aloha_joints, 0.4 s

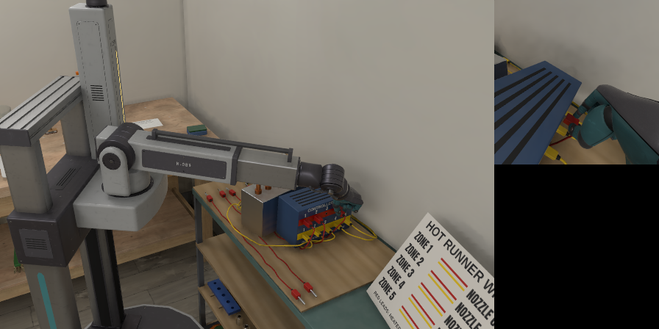R joints 4 86 155 36 -67 -48, 736 78 971, -12 17 -98, 77 63 2, 0, tips 14 39 121, 16 63 122, 7 33 70, -8 29 64, -17 31 56. Torso joints 704. Base. Camera 555 -1292 1884, -8 87 -48, 99 10 1
[0.062, 1.506, 0.155, 0.629, -1.175, -0.830, 0.00, 0.014, 0.039, 0.121, 0.016, 0.063, 0.122, 0.007, 0.033, 0.070, -0.008, 0.029, 0.064, -0.017, 0.031, 0.056, 0.704, 0.000, 0.000, 0.000]

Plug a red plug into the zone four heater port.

[0.058, 1.505, 0.151, 0.630, -1.181, -0.830, 0.00, 0.021, 0.072, 0.101, 0.024, 0.023, 0.101, 0.007, 0.033, 0.069, -0.008, 0.028, 0.063, -0.017, 0.031, 0.058, 0.704, 0.000, 0.000, 0.000]
